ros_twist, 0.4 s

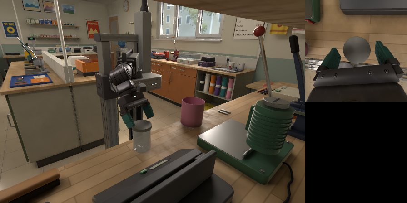R 551 -259 129, 57 12 -81, 21 -98 0, 94. Camera 1009 -558 414, -74 57 -36, 61 79 2

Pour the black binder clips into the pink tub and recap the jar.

twist: {linear: {x: -0.170, y: -0.085, z: 0.047}, angular: {x: 0.07, y: -0.38, z: 0.00}}
gripper: {position: 0.094}
